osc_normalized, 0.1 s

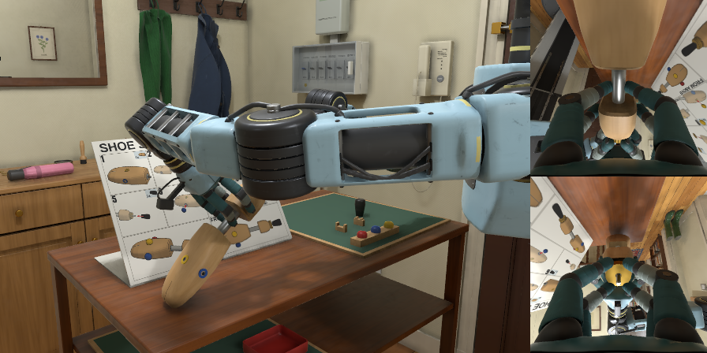R 467 -5 194, 39 66 -64, -84 54 5, 11, tips 19 -14 130, 19 13 130, -19 13 130, -19 -12 130. L 501 51 148, -40 -51 -76, 83 -55 -6, 11, tips 19 14 130, 19 -14 130, -19 -32 131, -19 31 131. Base. Camera 146 790 387, 36 -91 -21, -93 -37 0

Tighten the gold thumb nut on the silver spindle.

[0.005, 0.000, 0.000, 0.118, 0.209, -0.189, 1.00, 0.000, 0.000, 0.000, 0.000, 0.000, 0.000, 0.000, 0.000, 0.000, 0.000, 0.000, 0.000, 0.000, 0.000, 0.000, 0.000, 0.000, 0.000, 1.00, 0.000, 0.000, 0.000, 0.000, 0.000, 0.000, 0.000, 0.000, 0.000, 0.000, 0.000, 0.000, 0.000, 0.000, 0.000]
